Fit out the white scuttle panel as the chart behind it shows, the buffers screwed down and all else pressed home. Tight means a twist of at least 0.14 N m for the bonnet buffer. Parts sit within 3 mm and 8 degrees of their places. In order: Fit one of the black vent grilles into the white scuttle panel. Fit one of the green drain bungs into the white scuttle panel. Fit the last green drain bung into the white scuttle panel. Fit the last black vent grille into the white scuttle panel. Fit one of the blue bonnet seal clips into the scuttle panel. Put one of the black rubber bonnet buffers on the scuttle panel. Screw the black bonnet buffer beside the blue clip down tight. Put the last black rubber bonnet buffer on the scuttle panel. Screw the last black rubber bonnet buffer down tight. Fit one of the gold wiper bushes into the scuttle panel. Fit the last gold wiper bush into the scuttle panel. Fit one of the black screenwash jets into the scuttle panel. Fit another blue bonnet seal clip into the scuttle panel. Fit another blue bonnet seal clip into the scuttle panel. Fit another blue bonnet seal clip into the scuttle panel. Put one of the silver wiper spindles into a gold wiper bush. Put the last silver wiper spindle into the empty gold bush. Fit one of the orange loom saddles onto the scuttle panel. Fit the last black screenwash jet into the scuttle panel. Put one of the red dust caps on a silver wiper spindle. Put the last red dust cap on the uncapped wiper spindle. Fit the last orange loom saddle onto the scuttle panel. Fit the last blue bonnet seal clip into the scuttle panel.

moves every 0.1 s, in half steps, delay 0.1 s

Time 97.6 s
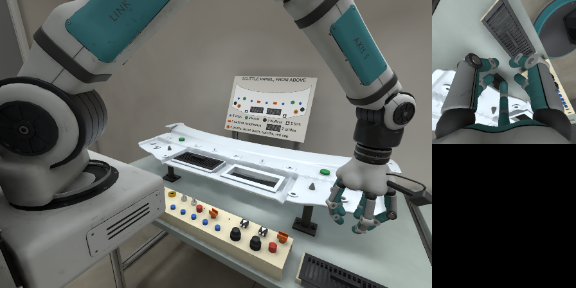C519 R580582345500600500418499558042t500471647i528491647m517524646r483523647l472491647e503453334

R504566451500494498500
R503556462500496500500
R503542472
R502528483500498498500
R498518490
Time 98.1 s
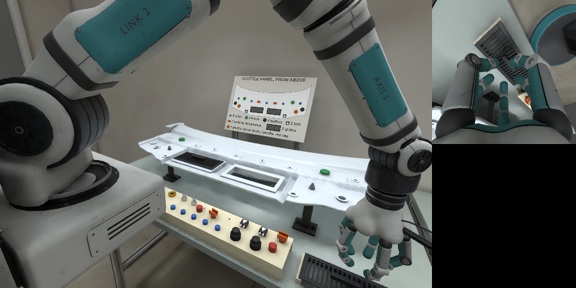C519 R582596336500600500416500555042t500471647i528491647m517524646r483523647l472491647e510461330

R495512497
R496510499
R497508503
R497504503
R496500501
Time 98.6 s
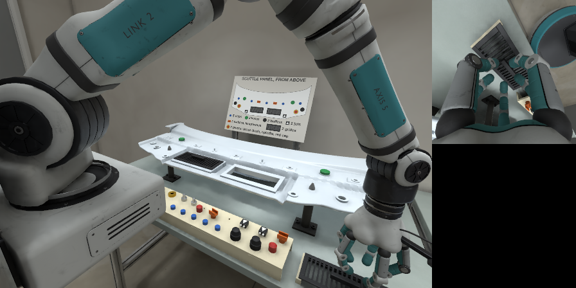C519 R581600336500600500416500554042t500471647i528491647m517524646r483523647l472491647e512462330

hold
hold
R498506499
R498516499500498500500
R500528498
R500536498
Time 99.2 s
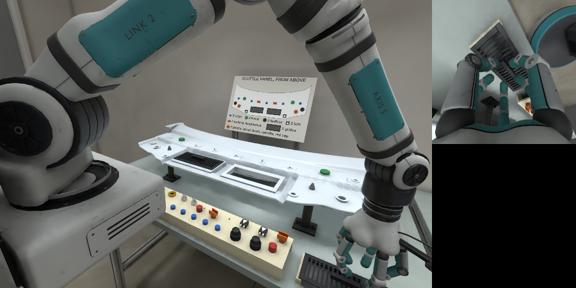C519 R581602336500600500416500554042t500471647i528491647m517524646r483523647l472491647e513465331

R500536498
R498528499
R498518499
R496512499
hold
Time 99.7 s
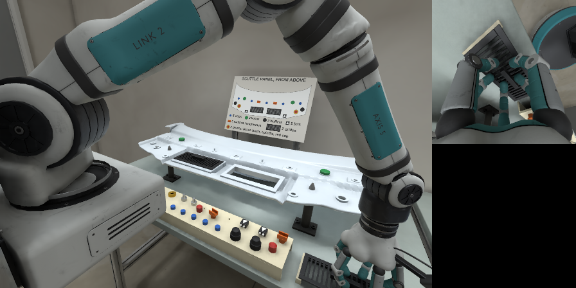C519 R581611336500600500416500554042t500471647i528491647m517524646r483523647l472491647e516470331

hold
Rt500502500i498501500m499499500r501499500l502500500
Rt500506500i495502500m497496500r503496500l505501500
hold
Rt500506500i495502500m497496500r503496500l505501500
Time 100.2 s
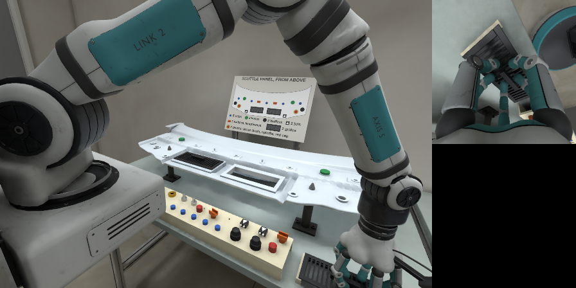C519 R581611336500600500416500554034t500476647i524492647m515521647r485521647l476492647e516470331

Rt500506500i495502500m497496500r503496500l505502500
Rt500506500i495502500m497496500r503496500l505502500
Rt500506500i495502500m497496500r503496500l505502500
Rt500506500i494502500m499500500r501499500l505502500
Rt500506500i494502500m500501500l505502500
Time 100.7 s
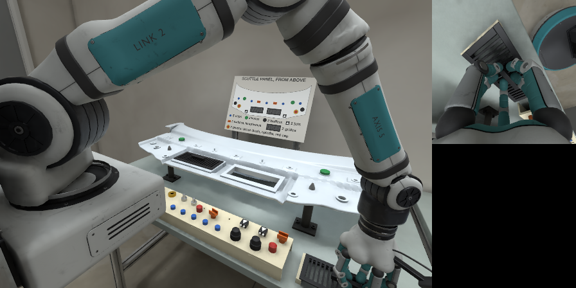C519 R581611336500600500416500554023t500484647i518495647m513517647r487517647l482494647e516469331

Rt500501499i494502499l506502499
Ri494502499l506502499
Ri494502499l505501499
Rt500501500i499500499m499498499r502498499l501500500
Rt500511495i486504491m490487492r510487492l513504492
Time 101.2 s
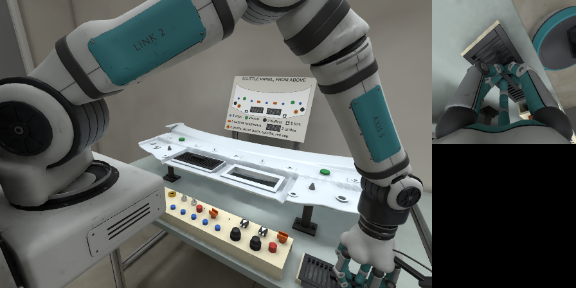C519 R581611336500600500416500554023t500486646i512496648m513518647r487517647l487496647e516469331

Rt500520488i474508480m483477483r518476482l525508481
Rt500524483i467510471m479473475r522472474l533510471
R498498500t500521484i467508472m480478479r521477477l532507472
Rt500520485m480480480r521479478l532506473
Ri468507474l531505475
Ri468506474m480481481
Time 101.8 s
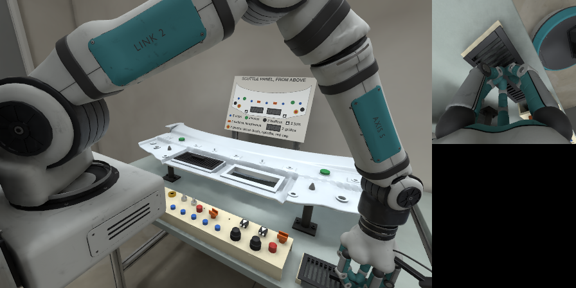C519 R581611336500600500416500554010t500491644i511499645m511510644r489510644l489498645e517470331

hold
R498496499
R498486499m479482481r522480479l532504475
R498472500i467505474
R498450500i467505473l532503474
R496432501
R491424506
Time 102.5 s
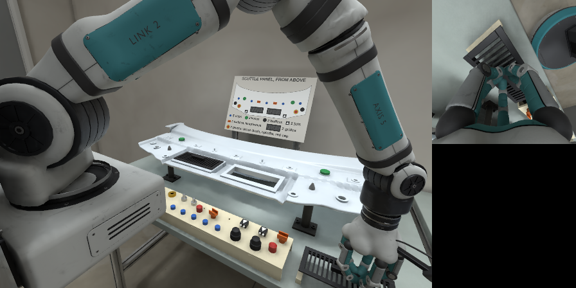C519 R581601336500600500416500554010t500491644i511498645m511510644r489510644l489498645e512463330

R483424515i467504473m478483481r523481479l532502474
R468428531
R455430544
R447430552i466503473m477484481r523482479l533501474
R446430555
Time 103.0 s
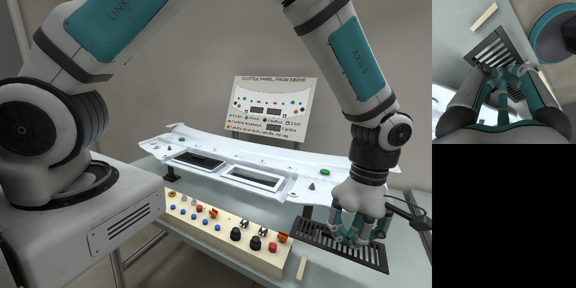C519 R572582345501600500416501554010t500491644i511498645m511510644r489510644l489498645e499449334

R445434561
R447440567
R446454573i466502472r524483479l533500474
R446466579
R449478587m476485482r525483479
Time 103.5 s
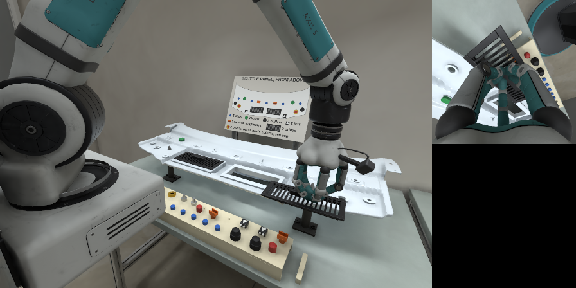C519 R558568365501600500416501554010t500491644i511498645m511510644r489510644l490498645e484439340

R454490590
R455500592i465501471l534499473
R455502592
R458502587m475486481r526484479l534498473
R462502579
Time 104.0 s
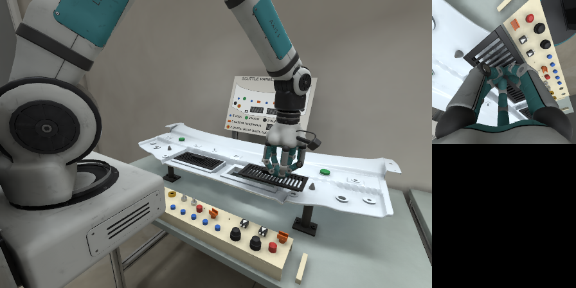C519 R546567390500600499416501554010t500491644i511498645m511510644r489510644l490497645e479439349

R467504566
R474502552
R482502535i465500471m474487482r527485479
R487502524
R492502516
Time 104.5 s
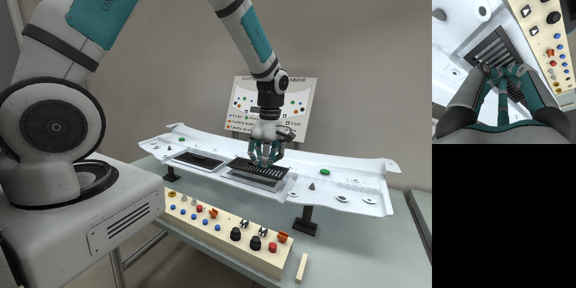C519 R539569404500600500416500554010t500491644i511498645m511510644r489510644l490497645e478441355

R495500512502500500500i464500470m474488481l534497472
R494502508
R494504508
R495504505i464499470m473489482r528486479l535496472
R497504505
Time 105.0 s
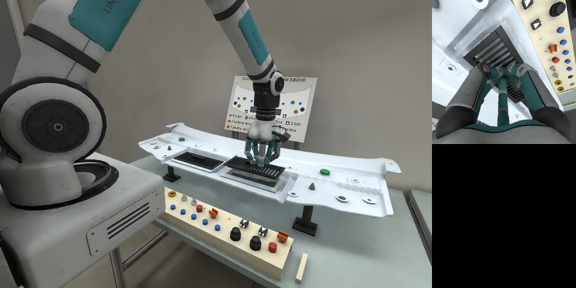C519 R538570407500600500416500554010t500491644i511498645m511510644r489510644l490497645e478441356

hold
R500500498
Ri463498470r529487480
hold
Rt500521484i463498469m472490482r529488479l535495471
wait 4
R500508498504500499500t500520485i463497469m471491482r530489479l536494471
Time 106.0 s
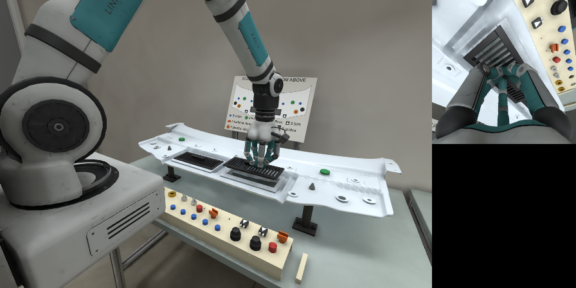C519 R538570407501600500416500554010t500491644i510497645m511510644r489510644l489497645e478442356

R499518496506500499500
R499520496
R500520498504500499500t500521484m471492482l536493471
R498518499
R497514497
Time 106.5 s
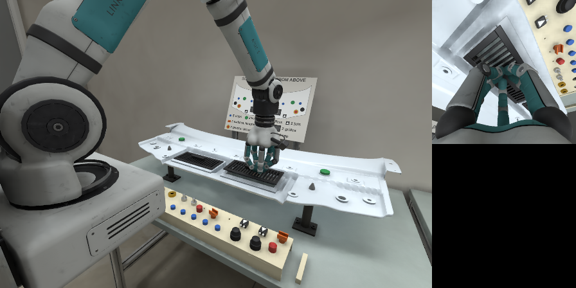C519 R538576407501600504416499554010t500491644i510497645m511510644r489510644l489497645e480443357

R500512498
R500514498m470492482r531490479
R500518498
R500524498l537492470
R500528498t500520485i469510474m481479479r520477477l531510474
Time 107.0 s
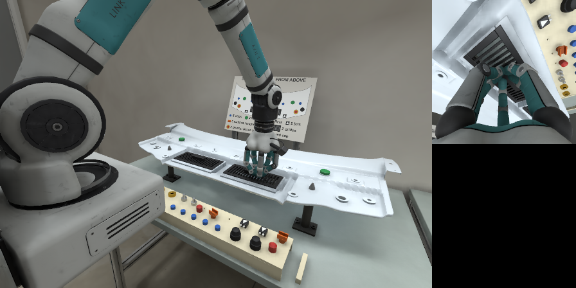C519 R538578407502600504416499554010t500491644i510497645m511510644r489510644l489496645e482444358

R500532498
R500532498
R498528499
R498520499
R498508499
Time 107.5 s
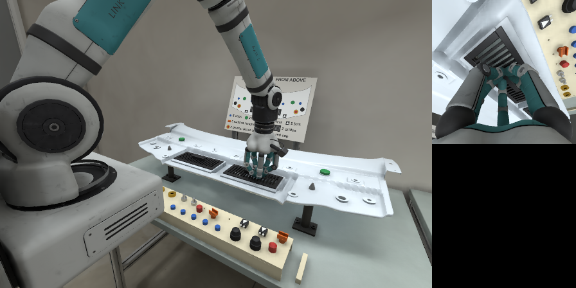C519 R538579407502600505416499554009t500492643i510499644m511510643r489509644l489499644e482444358

R498500499
R498494499
hold
R498494500
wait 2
R498498499
